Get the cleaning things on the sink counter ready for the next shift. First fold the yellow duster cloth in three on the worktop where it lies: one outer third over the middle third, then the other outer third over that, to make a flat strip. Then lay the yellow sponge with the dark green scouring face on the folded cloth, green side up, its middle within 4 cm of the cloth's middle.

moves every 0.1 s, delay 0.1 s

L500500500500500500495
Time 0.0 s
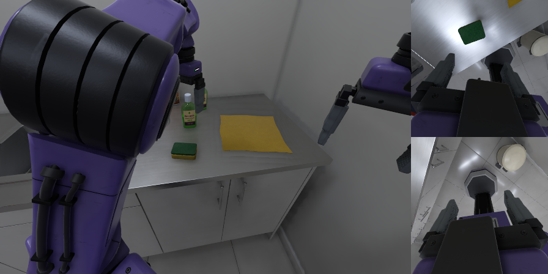C538 R563548297500600500582500443094e585517219 L485563362500600500582500443094e483513279

L504504501500497500500
L510510503501493500490
L520520505502486500500e509505501
L529529508503480500488e507504503
L537537510504474500500e505504506
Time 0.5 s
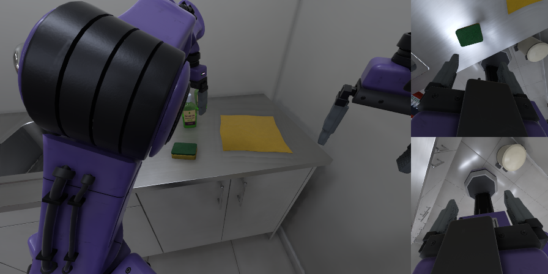C538 R563548297500600500582500443094e585517219 L491569364500600502590501455067e485515279

L541542512505470499488e505504510
L543544512505469499500e506506512
L544544512505468499488e508508516
L544544512505468499500e509511518
L544544512505468499492e511514521
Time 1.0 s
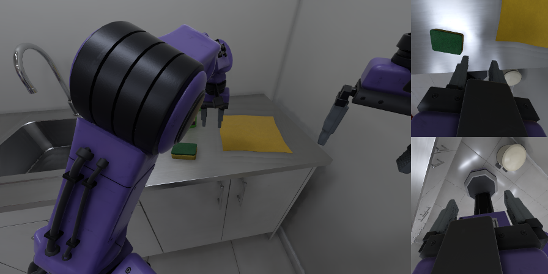C538 R563548297500600500582500443094e585517219 L512590370497600509600502507034e488518286

L540545513505470499500e510516524
L535545514505474499500e509518527
L524543516504481499500e507518527
L512538516503489499500
L502531515501495499500
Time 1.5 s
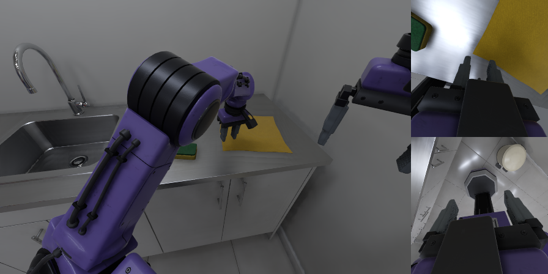C538 R563548297500600500582500443094e585517219 L523608376494599512593501537035e492526297

L497525513
L496517509
hold
L499502501501500500500
hold
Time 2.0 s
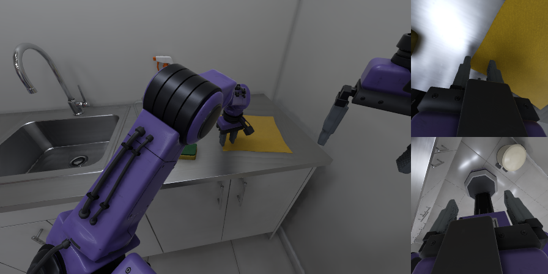C538 R563548297500600500582500443094e585517219 L522615379495599513592500538035e493529301

hold
hold
L500501500
L500502500
L500502500
L500503500
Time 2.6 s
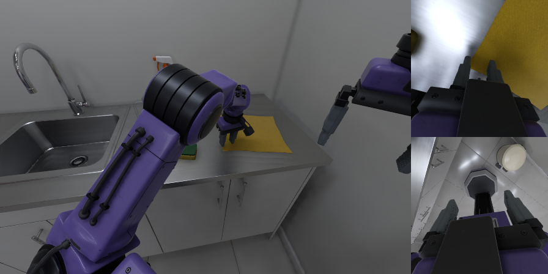C538 R563548297500600500582500443094e585517219 L522615379495599513592500538035e494530301

L500503500
L500504500
L500504500
L500504500
L500503500
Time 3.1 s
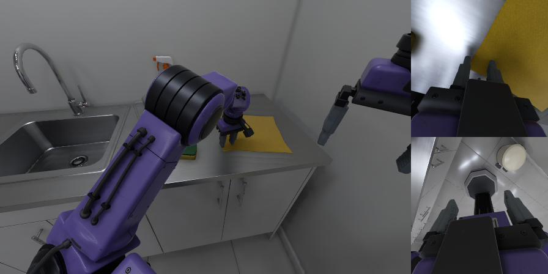C538 R563548297500600500582500443094e585517219 L522617379495599513592500538035e494530302

L500503500
L500503500
L500503500
L500503500
L500503499500500500492
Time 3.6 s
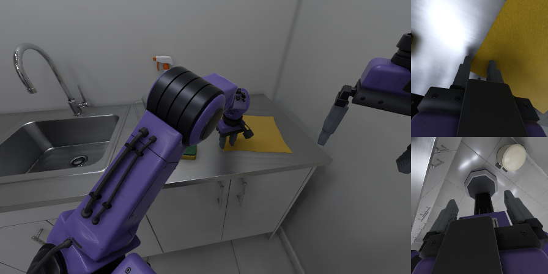C538 R563548297500600500582500443094e585517219 L522618380495599513592500538035e494531302

L501503500
L502502500500500500494
L503501501
L504501502500500500493
L505502502
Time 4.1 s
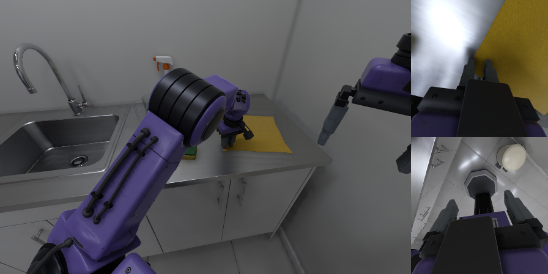C538 R563548297500600500582500443094e585517219 L523619380495599513592500538014e495531302

L505503502500500500495
L505503502
L505503502500500500495
L505503502
L504503502
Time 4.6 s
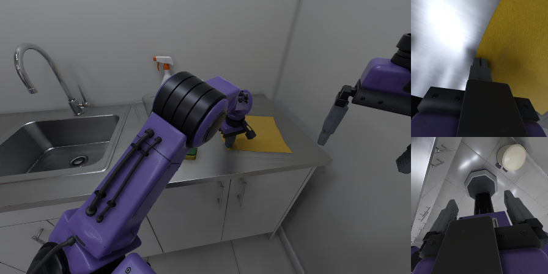C538 R563548297500600500582500443094e585517219 L525619381494599513592500538002e496533304

L503504502
L502504501
hold
hold
L503494502
L508487504501501500500
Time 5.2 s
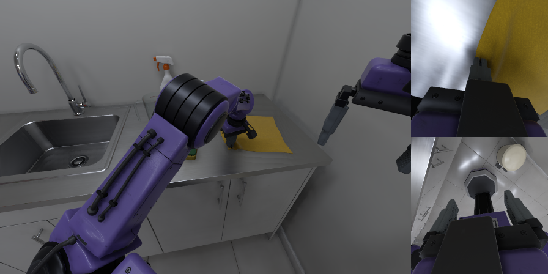C538 R563548297500600500582500443094e585517220 L526619381494599513592500538002e496534304

L518477509505502501500
L527472512509503503500e506504498
L536473516512504504500e510511501
L542478519515504505500e512517505
L545484520517504505500e516523506
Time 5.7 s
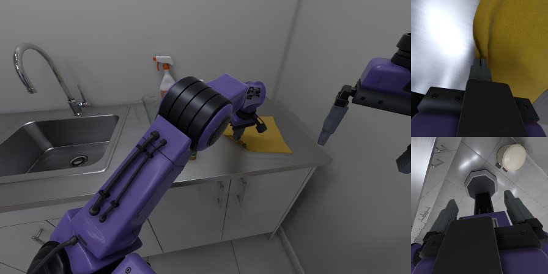C538 R563548297500600500582500443094e585517219 L536609386491597524594500535002e499537304

L546488519519504506500e518527505
L545492513519503506500e520529502
L543495504519502507500e521529498
L537498488513501507500e518523494
L528500473506501507500e513512493
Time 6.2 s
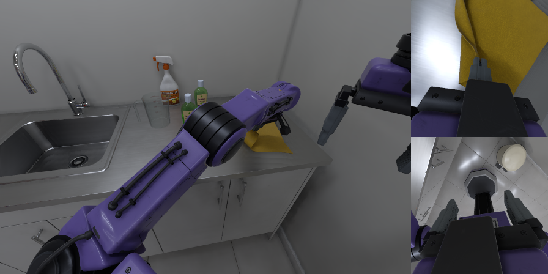C538 R563548297500600500582500443094e585517219 L556605392483586549595501531002e507549305

L511501468495500506500e502501498
L494504470487500505500
L480513481486499507500
L476522489489500510500
L484526495494500510500e500513509
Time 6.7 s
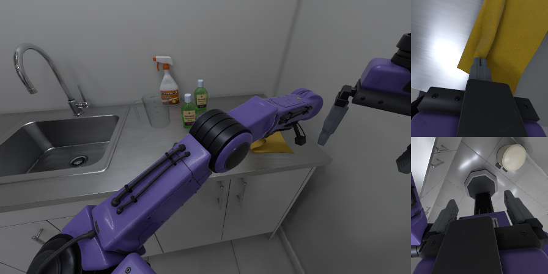C538 R563548297500600500582500443094e585517219 L557608380475588541595513530002e507549305

L495522497498500509500e504520508
L501514498
L502506500501500503500
L500501500
hold
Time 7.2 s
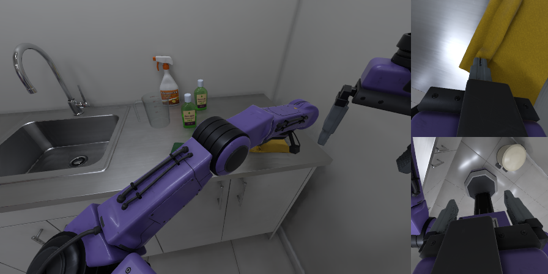C538 R563548297500600500582500443094e585517219 L555615379466586538593524529002e508555307

hold
L499494506502500499500
L498487512504501498500
L496476521508502498500
L496470524511503499500
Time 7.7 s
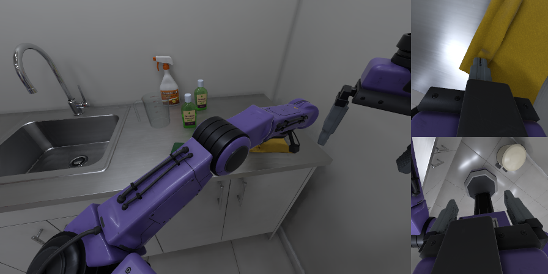C538 R563548297500600500582500443094e585517219 L554612382467585541593522529002e507552307

L500472521514504502500
L505480513516505507500e505500494
L509490504516505511500e509507492
L511495499516505513500e511511492
L512499495515505514500e513514491
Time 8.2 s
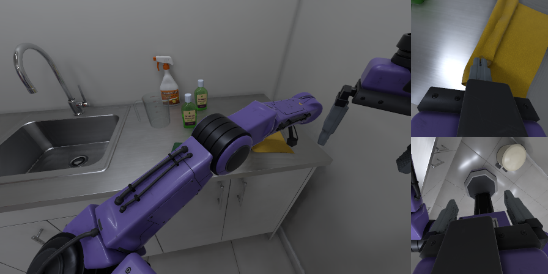C538 R563548297500600500582500443094e585517219 L555603388464571560593523528001e509553304

L512502492514505514500e513516492
L510507487509503513500e510518494
L506512482502500510500e506516497
L500518481494497504500e500509503
L496523482489495498500e496503508
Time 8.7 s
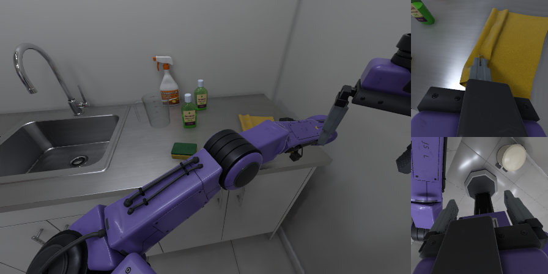C538 R563548297500600500582500443094e585517219 L559605383455555570589537527001e513559303

L496523488491496496500e494502510
L499522492494497496500e495505508
L501515495e498505505
Le499503503
hold
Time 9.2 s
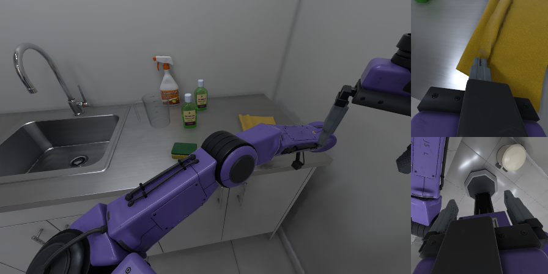C538 R563548297500600500582500443094e585517219 L559614379455564562589536528001e511561306

hold
hold
L500499500500500500513
L500497500500500500517
L501488500500501500500
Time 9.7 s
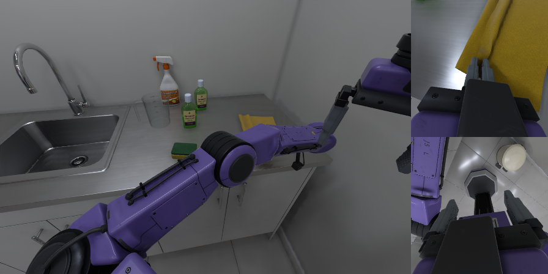C538 R563548297500600500582500443094e585517219 L559614378455564562589536528018e511561306

L500481502500502499514
L495481514499506497500
L489487528498511494515
L484494541497516491500
L481498546496518490513
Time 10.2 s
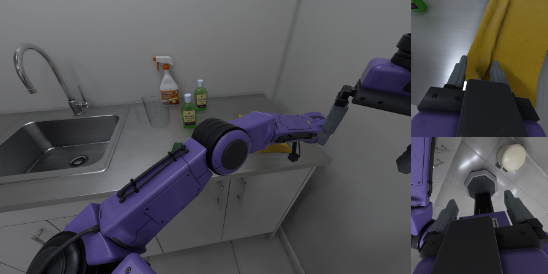C538 R563548297500600500582500443094e585517219 L556608387466567566594531517047e504551309

L481501547496519489500e457478528
L482502547496519490511e456487529
L483503545497518490500e458494528
L483504543497516491507
L484505539498514492500
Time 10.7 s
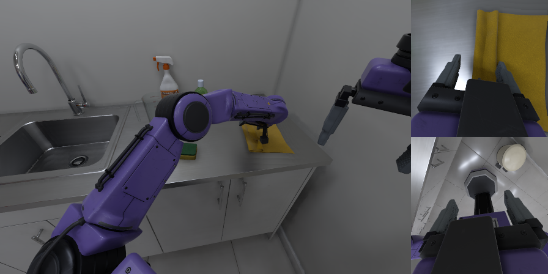C538 R563548297500600500582500443094e585517219 L547609409498574567598515487078e487545321

L485505536498513493506
L487505533498512493500
L487504531498511494506
L488505529498510494500
L488504527499510494503
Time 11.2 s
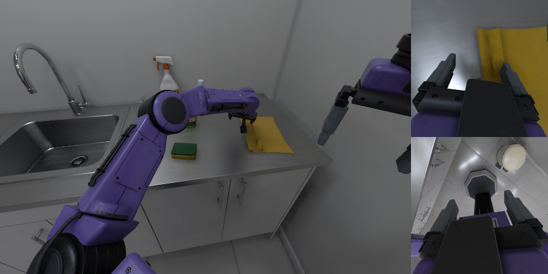C538 R563548297500600500582500443094e585517219 L542611422515576563595506471090e476551329

L489504525499509495500
L491503521499507496500
L494502514
L497501506500502498500
hold
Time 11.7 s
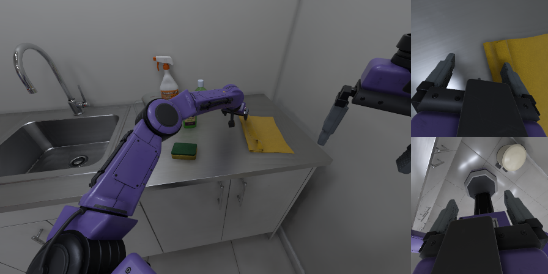C538 R563548297500600500582500443094e585517219 L538612430525576560592500462093e472557332

hold
hold
L501507500
L504514499
L512515498
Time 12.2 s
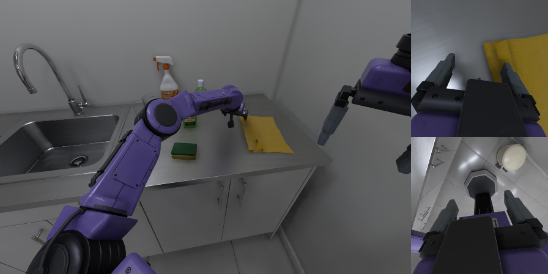C538 R563548297500600500582500443094e585517219 L539615429525575561592500462093e472558333

L519509497
L525503496
L527499496
L526494495
L523490495
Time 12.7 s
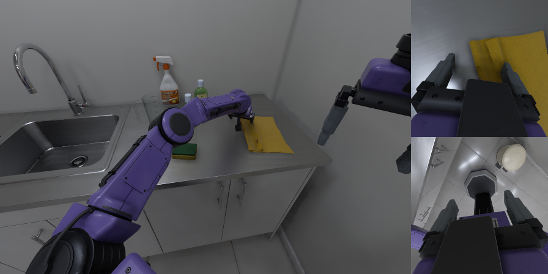C538 R563548297500600500582500443094e585517219 L549616428525576560592500462093e481564331

L519486495
L515486495
L509490496
L504495498500499500500
hold
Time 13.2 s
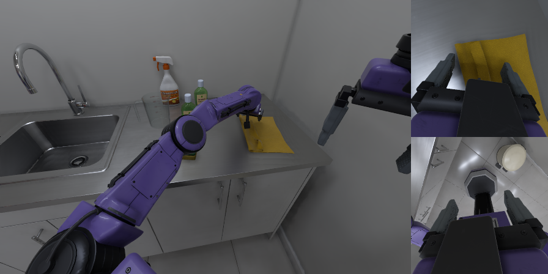C538 R563548297500600500582500443094e585517219 L555611426525575561592500462093e487566329

hold
hold
L499500500501498500488
L498500499501496499462
L496500498502493498500
L494500497502491498473
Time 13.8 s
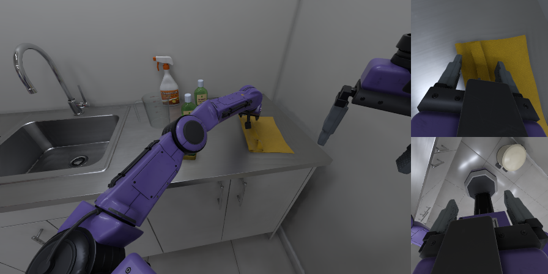C538 R563548297500600500582500443094e585517219 L554611426523575563594499466055e487564328

L493501497503489498500e495487499
L493502497503488498481e497490498
L493505497503489497500
L494506498502490497500
L495510498
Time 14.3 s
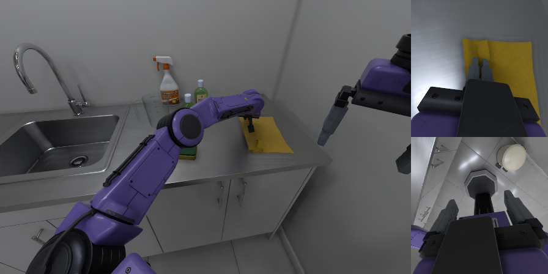C538 R563548297500600500582500443094e585517219 L551612425515571568598497481007e485559328

L497512499501497499500
L498510500
L499505500500500500503
L499501500500500500503
L500500499500500500497
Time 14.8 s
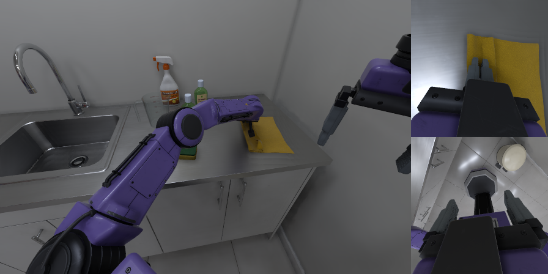C538 R563548297500600500582500443094e585517219 L550616425514570570599496485010e485559328

L500500500500500500497
hold
hold
hold
hold
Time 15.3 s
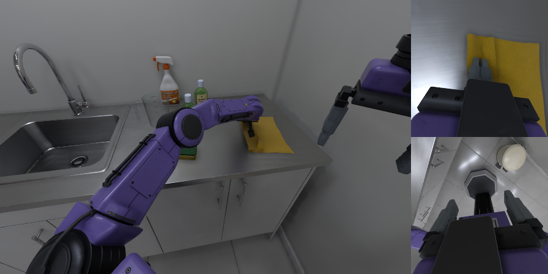C538 R563548297500600500582500443094e585517219 L550616425514570570599496485004e486559328

L499500499
hold
L499501499
hold
hold
L500500500500499500509
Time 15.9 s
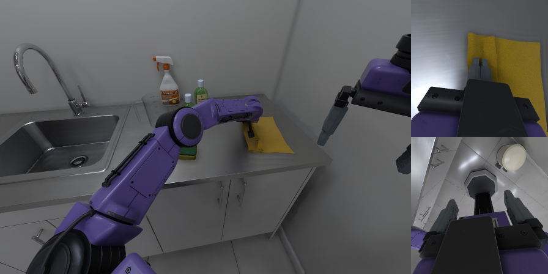C538 R563548297500600500582500443094e585517219 L550617424514570570599496485004e485559328

L502501499
L505501499500500501518
L507501499
L508501499500500501511
L508501498500500501500
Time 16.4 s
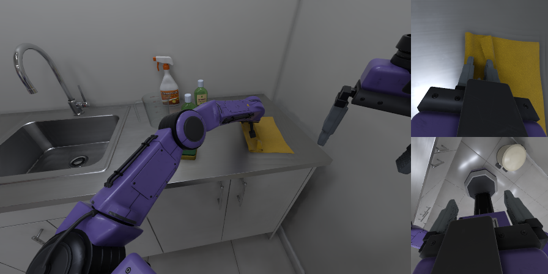C538 R563548297500600500582500443094e585517219 L552617424513571570599497485035e488561327

L508501498500500501511
L507501498
L507501499500500499511
L508501499
L508501499500500499511
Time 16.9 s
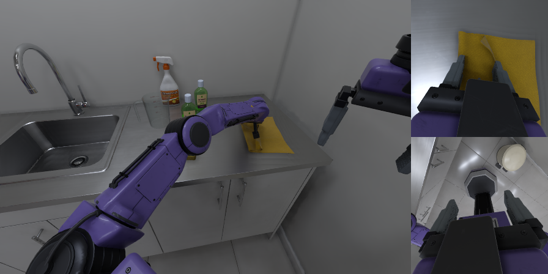C538 R563548297500600500582500443094e585517219 L556617424513571570599497485068e491564326

L508502499
L507502499500500499507
L507502499
L506502499499500499500
L504502500
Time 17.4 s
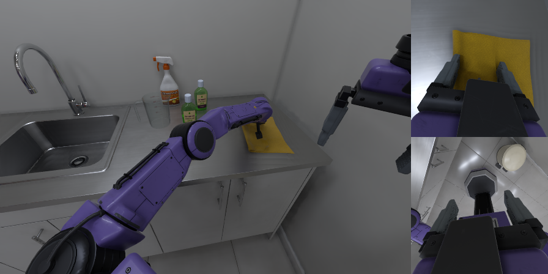C538 R563548297500600500582500443094e585517219 L558617423513570570599496486075e493567325

hold
hold
hold
L500492500
L502483498500501500495
L508474489498502500500
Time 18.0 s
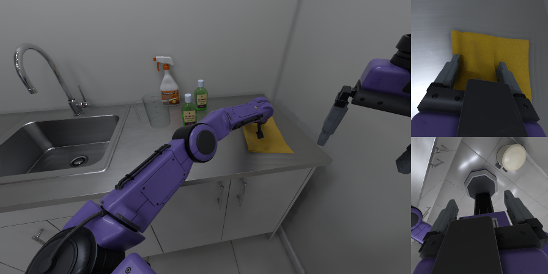C538 R563548297500600500582500443094e585517219 L559616423513571569599496486075e494567325

L515473476496504501489
L523481464494506503500
L528492456492508504493
L531501452491509504500
L531503452491509504492
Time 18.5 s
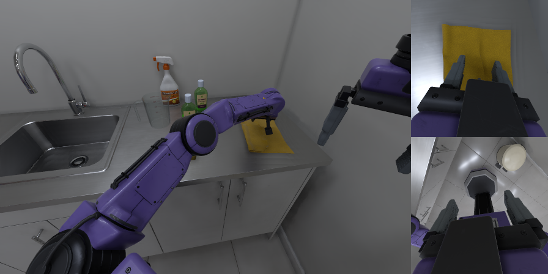C538 R563548297500600500582500443094e585517219 L569608408516577561597498476055e495558322

L531503451491509504500
L530502451492509504493
L530502451491509504500e511501490
L529503452491509503494e512504491
L526508455491509503500
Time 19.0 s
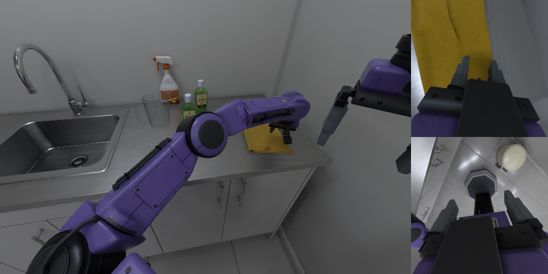C538 R563549297500600500582500443094e585517219 L581609389519585550593500464034e500557317

L520514460492508503500
L509518473494505503500
L499518487
L495514497
hold
